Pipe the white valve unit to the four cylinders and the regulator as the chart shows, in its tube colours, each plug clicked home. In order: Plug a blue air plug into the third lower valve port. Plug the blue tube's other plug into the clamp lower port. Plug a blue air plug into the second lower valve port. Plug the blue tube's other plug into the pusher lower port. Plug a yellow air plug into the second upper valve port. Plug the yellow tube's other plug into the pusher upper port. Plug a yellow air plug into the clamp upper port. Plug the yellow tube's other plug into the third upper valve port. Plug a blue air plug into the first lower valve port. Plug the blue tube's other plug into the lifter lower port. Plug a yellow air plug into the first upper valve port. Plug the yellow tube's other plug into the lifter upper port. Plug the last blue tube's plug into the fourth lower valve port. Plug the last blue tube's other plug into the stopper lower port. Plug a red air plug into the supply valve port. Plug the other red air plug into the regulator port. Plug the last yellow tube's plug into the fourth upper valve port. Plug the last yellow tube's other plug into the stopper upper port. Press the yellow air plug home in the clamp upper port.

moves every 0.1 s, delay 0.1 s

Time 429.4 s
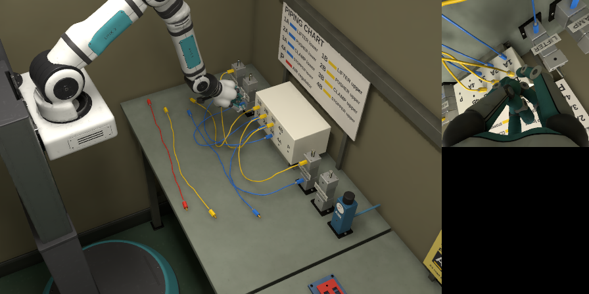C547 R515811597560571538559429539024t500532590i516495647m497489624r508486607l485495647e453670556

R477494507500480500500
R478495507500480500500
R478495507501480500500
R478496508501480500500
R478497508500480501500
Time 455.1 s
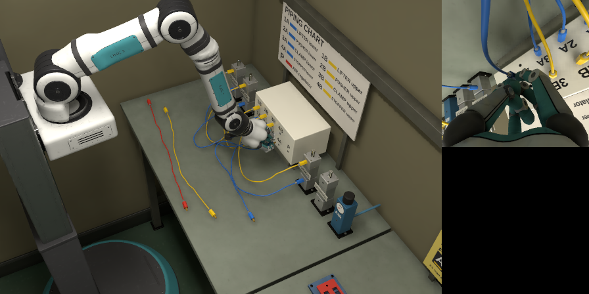C547 R542824557559575529568434533024t500532589i510499645m497489624r508486607l490499645e470681531

R499500500
hold
hold
R499499499
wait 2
R500506503500500501500
R502512506499499502500
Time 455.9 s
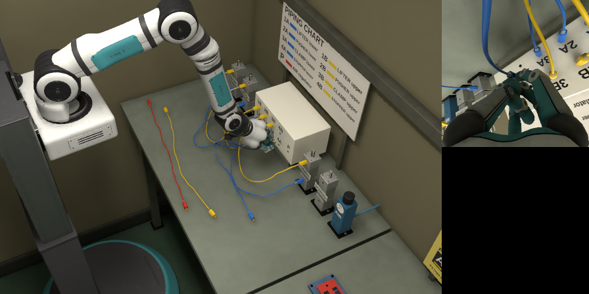C547 R542824557559575529568434533024t500532589i510499645m497489624r508486607l490499645e470681531

R504515508499499502500
R504515507
R505511506499500501500
R506505504
R506500503500500500500
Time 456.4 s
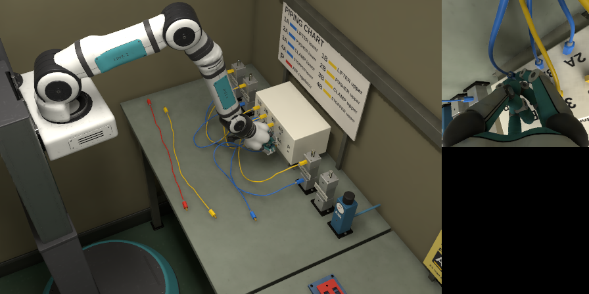C547 R545832561557578528570437534024t500532590i510499645m497489624r508486607l490499645e472688533

R504499502
R504498502
R505498502
R505497502
R505497502
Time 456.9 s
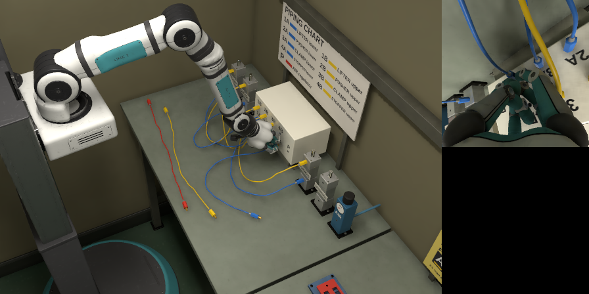C547 R547832562556578528570437534024t500532589i510498645m497489624r508486607l490498645e472690534

R504498502
hold
hold
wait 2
Ri507498500l493498500
hold
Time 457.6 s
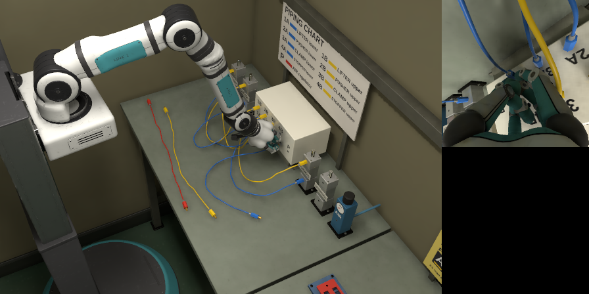C547 R548832563556578528570437534024t500532590i510497645m497489624r508486607l490497645e472690534

Ri508498500l492498500
Ri506498501l494498501
Ri501499501l499499501
Ri499500501l501500501
Ri498501501l502501501
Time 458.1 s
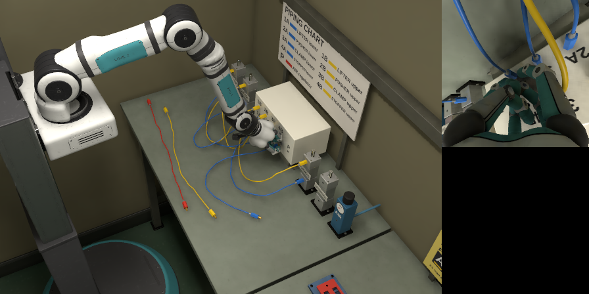C547 R548832563557578528570437534024t500532589i518494645m497489624r508486607l482494645e472690534

hold
hold
R494499497501500498500
R488499494502500497500
R485500492502500496500
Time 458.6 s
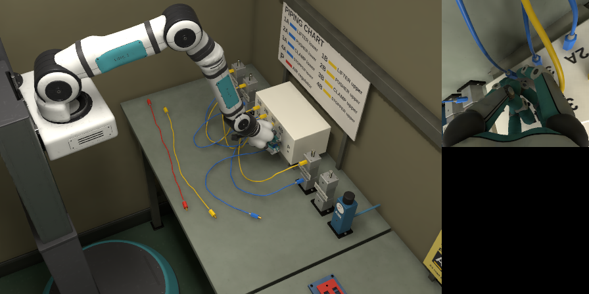C547 R547832562558576529569436534024t500532589i516495646m497489624r508486607l484495646e472690534

R486501492502501495500
R488505494502501495500
R492507496502500496500
R496505498
hold
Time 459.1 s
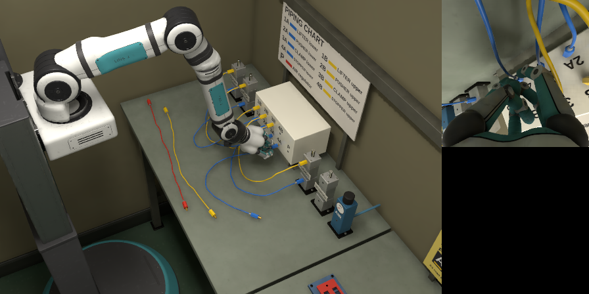C547 R542834560563571531564430531024t500532590i516495646m497489624r508486607l484495646e473691533

hold
R499499499
Ri492502499l508502499
hold
Ri492502499l508502499
Ri497501501l503501501
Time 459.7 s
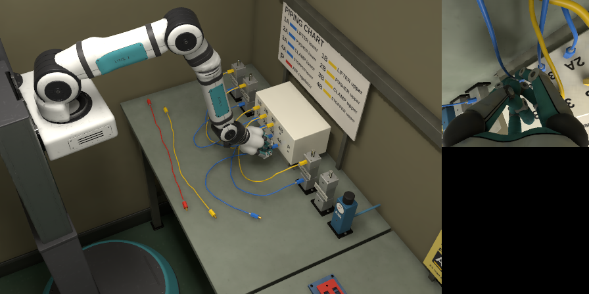C547 R541834560563571531564429531024t500532589i510497646m497489624r508486607l490497646e473692533

hold
hold
Ri498501499
hold
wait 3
R505499502
